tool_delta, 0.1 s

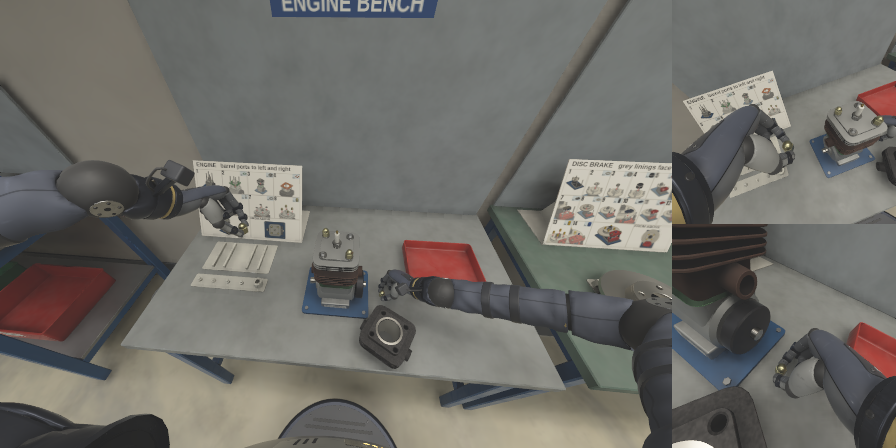R 152 678 345, -40 91 -8, -18 1 98, 4, tips 16 34 124, 16 60 125, 7 45 63, -10 43 56, -22 42 51. L -204 349 332, 41 91 -3, -8 0 -100, 5, tips 14 -33 124, 16 -59 125, 7 -45 62, -10 -43 56, -22 -42 51. Base. Head 5 46. Camera 705, 0 72 70, 100 0 0

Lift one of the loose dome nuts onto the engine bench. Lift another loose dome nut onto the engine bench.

R494500512500500500496t501514496i502486495m500500500r500500500l500500500 L501500500500500500495t502488497i502513496m500500500r500500500l500500500 B500500500
